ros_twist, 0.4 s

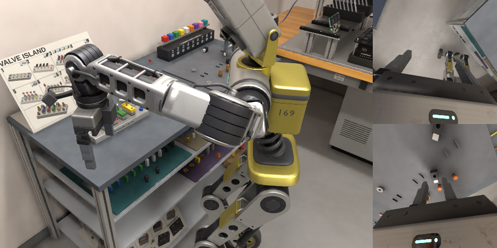R 124 -753 88, 0 0 -100, -85 -53 0, 35. L 385 383 317, 0 0 -100, 0 -100 0, 110. Base. Camera 103 933 805, 12 -80 -59, -99 -15 1

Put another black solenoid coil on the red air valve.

right_twist: {linear: {x: 0.003, y: 0.004, z: -0.067}, angular: {x: 0.00, y: 0.00, z: 0.00}}
right_gripper: {position: 0.035}
left_twist: {linear: {x: 0.000, y: 0.000, z: 0.000}, angular: {x: 0.00, y: 0.00, z: 0.00}}
left_gripper: {position: 0.110}
cmd_vel: {linear: {x: 0.000, y: 0.000}, angular: {z: 0.000}}
